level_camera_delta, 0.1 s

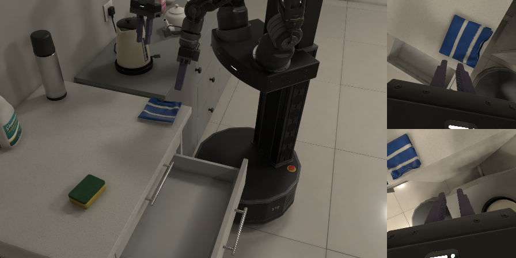R -191 726 1373, -12 97 -23, -88 0 48, 26. L -48 772 1134, -22 94 -25, 8 28 96, 22. Camera 1807, 0 65 76, 100 0 0

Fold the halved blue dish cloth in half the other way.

R500500500500500500500 L524490464514490499500
